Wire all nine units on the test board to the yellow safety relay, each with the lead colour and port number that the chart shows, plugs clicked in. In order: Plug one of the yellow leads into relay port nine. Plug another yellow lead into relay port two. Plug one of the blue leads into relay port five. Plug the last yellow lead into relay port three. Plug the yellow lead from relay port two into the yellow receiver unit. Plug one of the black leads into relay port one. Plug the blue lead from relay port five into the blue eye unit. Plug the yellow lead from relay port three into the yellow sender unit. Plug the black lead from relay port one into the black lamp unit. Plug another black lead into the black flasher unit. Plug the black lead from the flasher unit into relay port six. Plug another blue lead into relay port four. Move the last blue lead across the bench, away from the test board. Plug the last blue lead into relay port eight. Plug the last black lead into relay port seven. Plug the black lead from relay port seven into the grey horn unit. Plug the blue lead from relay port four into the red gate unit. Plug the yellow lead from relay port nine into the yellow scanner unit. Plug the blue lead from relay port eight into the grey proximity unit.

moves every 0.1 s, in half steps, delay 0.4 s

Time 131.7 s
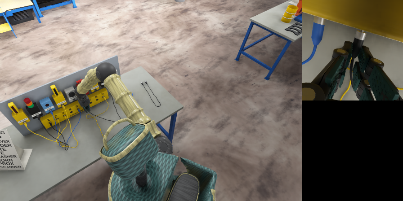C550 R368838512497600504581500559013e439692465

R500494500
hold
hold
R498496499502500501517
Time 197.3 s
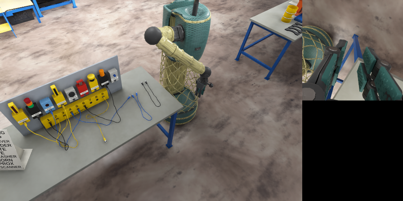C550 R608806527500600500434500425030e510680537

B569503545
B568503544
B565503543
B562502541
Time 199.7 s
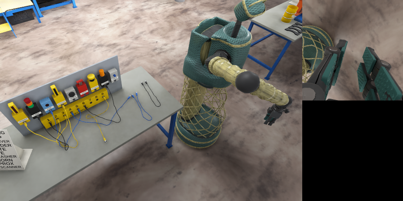C550 R722806460500600500465500406030e627680434

B537498441
B540498436
B543497434
R498500499 B545497430
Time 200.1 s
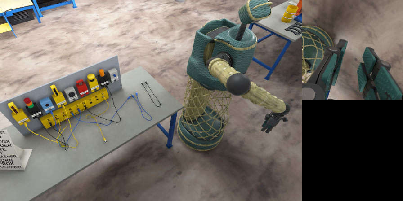C550 R713806446500600500455500411030e613680430

B547497427
B548497425
B550496422
B552496419
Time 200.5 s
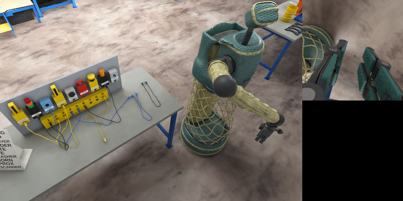C550 R692806422500600500438500422030e594680427

B554496418
R500500500500502500500 B555495417
B556495415
B556495416
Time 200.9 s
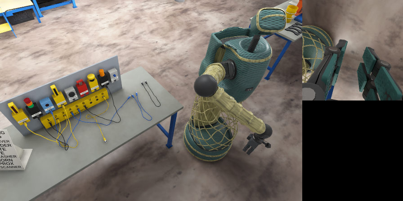C550 R668806404500600500424500435030e569680429

B556495415
B556495414
B557495415
B557495415
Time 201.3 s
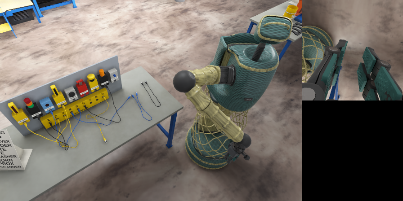C550 R633806388500600500410500457030e543680437

B556495415
B555495417
B554495419
B553495420
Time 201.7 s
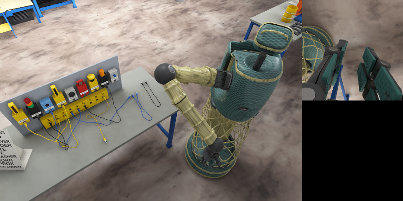C550 R588806381500600500401500485030e519680451

B552495422
B550496425
B548496428
B546496429
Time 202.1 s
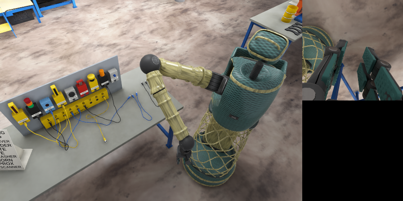C550 R554806384500600500400500508030e500680471

B545496433
B542496438
R501500498 B540497442
B537497447
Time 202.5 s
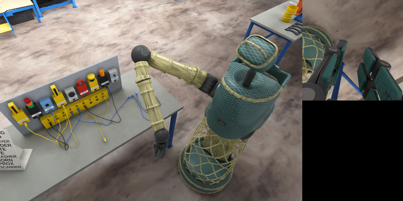C550 R515806398500600500406500534030e488680493

B534497451
B531498456
B528498462
R502498497500498500500 B525498466
